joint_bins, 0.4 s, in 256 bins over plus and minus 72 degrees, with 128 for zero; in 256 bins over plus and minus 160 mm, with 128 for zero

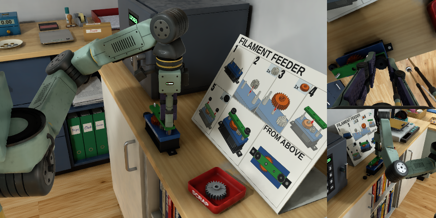R joints -74 97 57 117 68 116 148, 583 118 963, 1 2 -100, -29 -96 -2, 24. Torso joints 561. Base. Camera 340 -564 1405, 27 82 -50, 95 -32 0

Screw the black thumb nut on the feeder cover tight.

128 128 128 128 128 128 128 80 128 128 128 128
